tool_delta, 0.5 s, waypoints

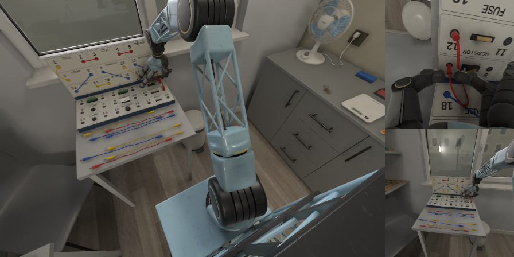R -214 627 872, -13 98 16, -87 -3 -49, 18, tips 0 -22 158, 30 125 157, 0 20 160, -30 124 158. Base. Camera 691, 0 80 60, 100 0 0

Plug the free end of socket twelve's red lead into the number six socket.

R501502501500500500489t500505500i500500500m500493500r500501499 B500500500
